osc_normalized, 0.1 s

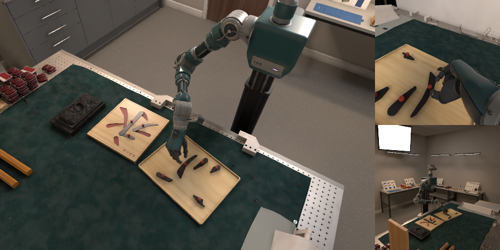R 500 -135 859, 9 40 -91, 99 -7 7, 13, tips 15 27 124, 15 67 125, 6 43 74, -10 40 66, -21 39 59. Base. Camera 1005 107 1811, -56 -26 -78, -50 86 7

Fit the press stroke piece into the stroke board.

[0.005, 0.017, -0.041, 0.000, 0.000, 0.000, 0.73, 0.000, 0.000, 0.000, 0.000, 0.000, 0.000, 0.000, 0.000, 0.000, 0.000, 0.000, 0.000, 0.000, 0.000, 0.000, 0.000, 0.000, 0.000]
